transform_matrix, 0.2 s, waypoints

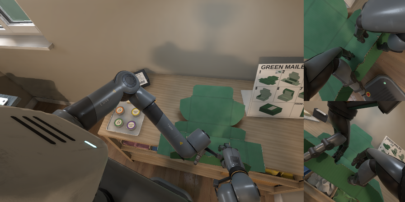R 392 -217 845, 25 16 -95, 91 29 29, 36, tips 16 19 124, 26 72 125, 6 72 125, -13 40 67. L 366 -119 822, -40 2 -92, -92 6 40, 96, tips 16 13 122, 29 -106 123, 6 -109 124, -13 -40 67. Base. Camera 112 -113 1649, 45 36 -82, 44 -89 -15
right matrix: -0.321 0.912 0.254 0.392 0.944 0.287 0.161 -0.217 0.074 0.292 -0.954 0.845; gripper: 0.036; thumb: 0.016 0.019 0.124; index: 0.026 0.072 0.125; middle: 0.006 0.072 0.125; ring: -0.013 0.040 0.067
left matrix: -0.063 -0.916 -0.395 0.366 -0.998 0.060 0.021 -0.119 0.004 0.396 -0.918 0.822; gripper: 0.096; thumb: 0.016 0.013 0.122; index: 0.029 -0.106 0.123; middle: 0.006 -0.109 0.124; ring: -0.013 -0.040 0.067
base: 0.000 0.000 0.000

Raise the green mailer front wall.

right matrix: -0.321 0.913 0.253 0.394 0.944 0.287 0.163 -0.217 0.076 0.291 -0.954 0.844; gripper: 0.019; thumb: 0.017 0.026 0.122
left matrix: -0.069 -0.901 -0.429 0.365 -0.998 0.067 0.019 -0.118 0.011 0.430 -0.903 0.814; index: 0.029 -0.106 0.124; middle: 0.006 -0.122 0.121; ring: -0.013 -0.040 0.066
